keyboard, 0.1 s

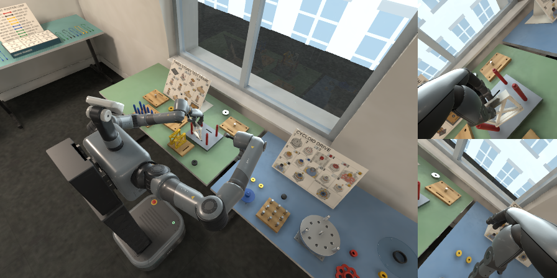R 225 903 659, 0 100 0, 68 0 73, 96, tips 17 -13 122, 29 106 123, 6 107 125, -18 107 121. L -44 1018 951, -2 100 -1, -81 -2 -59, 11, tips 16 -31 124, 25 -58 125, 6 -59 125, -13 -42 57. Base. Camera 1207, 2 78 63, 100 -3 0

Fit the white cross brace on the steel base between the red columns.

L> d4 f8 w4 q3 x11
